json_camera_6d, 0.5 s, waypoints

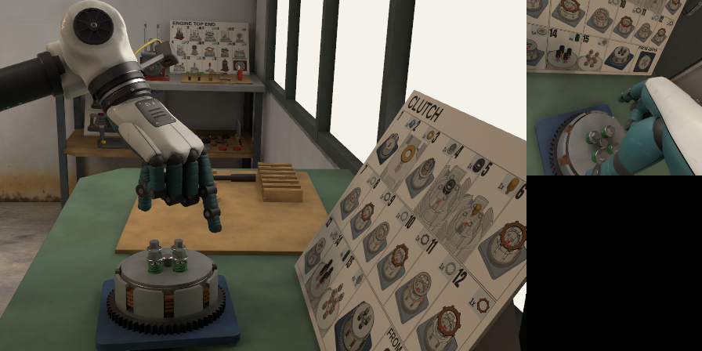R -102 43 728, 0 95 32, 82 19 -54, 67, tips 17 -8 124, 15 105 124, 7 44 74, -10 40 66, -22 39 59. Base. Camera 1175, 4 -96 -28
{"arm": {"position": [-0.102, 0.043, 0.728], "rotation": [0.572, -0.264, 0.777, 0.820, 0.186, -0.541], "gripper": 0.067, "thumb": [0.017, -0.008, 0.124], "index": [0.015, 0.105, 0.124], "middle": [0.007, 0.044, 0.074], "ring": [-0.010, 0.040, 0.066], "little": [-0.022, 0.039, 0.059]}, "base": [0.000, 0.000, 0.000]}

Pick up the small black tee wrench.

{"arm": {"position": [-0.103, 0.042, 0.727], "rotation": [0.572, -0.264, 0.777, 0.820, 0.186, -0.541], "gripper": 0.071, "thumb": [0.015, -0.011, 0.124], "index": [0.015, 0.105, 0.124], "middle": [0.007, 0.044, 0.074], "ring": [-0.010, 0.041, 0.066], "little": [-0.021, 0.039, 0.060]}, "base": [0.002, -0.002, 0.027]}
